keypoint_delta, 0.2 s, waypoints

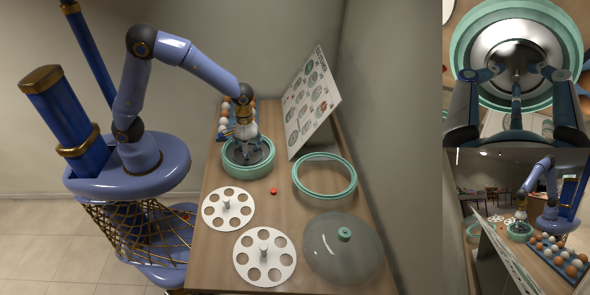R 2 728 764, 0 100 0, 15 0 99, 44, tips 0 -30 146, 26 15 146, -26 15 146. Base. Camera 780, -9 67 74, 99 13 0

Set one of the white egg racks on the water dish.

R499460498500501496501501505t500500500i499500500m500500500
